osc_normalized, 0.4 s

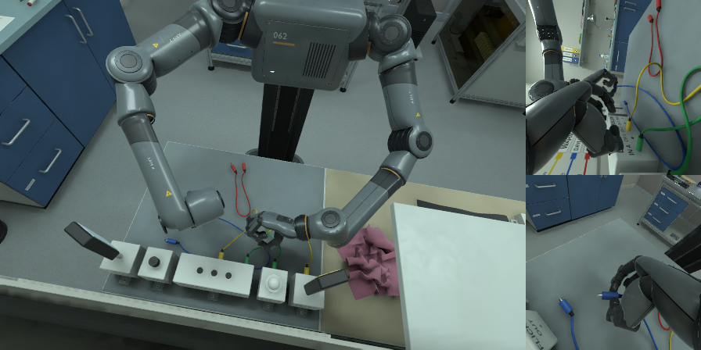R 531 -261 64, 29 -16 -94, -94 -25 -24, 0, tips 16 33 107, 25 54 109, 6 45 64, -14 43 56. L 585 -72 97, 47 -53 -70, 53 81 -26, 11, tips 17 -27 107, 26 -66 109, 6 -44 75, -13 -40 66. Base. Camera 782 -77 793, -51 1 -86, -10 99 7

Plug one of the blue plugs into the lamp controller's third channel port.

[0.044, 0.247, -0.068, 0.145, -0.113, 0.763, 0.99, 0.005, 0.034, -0.020, 0.000, -0.026, -0.026, 0.000, 0.000, 0.000, 0.000, 0.000, 0.000, 0.006, -0.001, 0.005, 0.000, 0.000, 0.013, 0.76, 0.000, 0.000, 0.000, 0.000, 0.000, 0.000, 0.000, 0.000, 0.000, 0.000, 0.000, 0.000, 0.000, 0.000, 0.000]
